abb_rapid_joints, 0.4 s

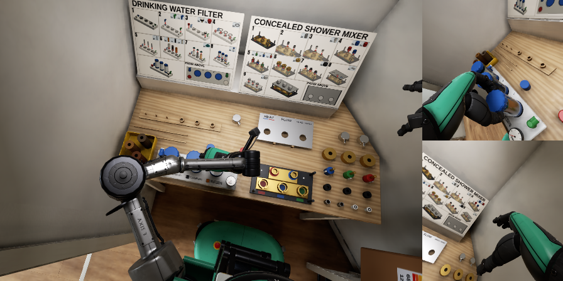R joints -30 138 48 94 94 -53 48, 585 -208 466, 21 0 -98, 98 0 21, 96, tips 15 -12 123, 21 106 124, 4 106 125, -13 107 122, -28 104 102. L joints 107 46 -116 118 75 -105 153, 406 233 176, 0 0 -100, -12 -99 0, 50, tips 15 -12 125, 24 -77 126, 6 -78 126, -10 -40 66, -21 -39 60. Torso joints 329. Base. Camera 204 191 1023, 30 9 -95, 25 -97 -1
T_ROB_R: MoveAbsJ [-30.5,137.8,48.3,94.3,94.0,-53.5,48.5], vmax, fine, tool0;
T_ROB_R: g_MoveTo 96.0;
T_ROB_R: Set_thumb [15.0,-12.0,123.1];
T_ROB_R: Set_index [21.1,105.7,124.2];
T_ROB_R: Set_middle [4.0,106.2,125.3];
T_ROB_R: Set_ring [-12.5,106.7,121.6];
T_ROB_R: Set_little [-28.2,104.4,102.2];
T_ROB_L: MoveAbsJ [107.1,46.1,-116.1,118.3,74.8,-104.9,153.3], vmax, fine, tool0;
T_ROB_L: g_MoveTo 50.4;
T_ROB_L: Set_thumb [15.5,-12.4,124.9];
T_ROB_L: Set_index [23.9,-77.4,125.9];
T_ROB_L: Set_middle [6.3,-78.2,126.4];
T_ROB_L: Set_ring [-9.9,-40.3,65.9];
T_ROB_L: Set_little [-21.2,-39.2,59.6];
Set_torso [329.1];
Set_base [0.0,0.0,0.0];

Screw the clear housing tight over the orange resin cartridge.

T_ROB_R: MoveAbsJ [-30.5,137.9,48.3,94.2,94.0,-53.5,48.5], vmax, fine, tool0;
T_ROB_L: MoveAbsJ [111.8,62.3,-122.2,134.0,50.3,-85.6,112.5], vmax, fine, tool0;
T_ROB_L: g_MoveTo 32.6;
T_ROB_L: Set_thumb [18.6,-56.9,110.7];
T_ROB_L: Set_index [21.6,-55.4,120.7];
T_ROB_L: Set_middle [5.3,-57.2,118.6];
T_ROB_L: Set_ring [-9.8,-40.2,61.7];
T_ROB_L: Set_little [-20.3,-39.3,55.4];
Set_base [-0.1,0.0,0.0];
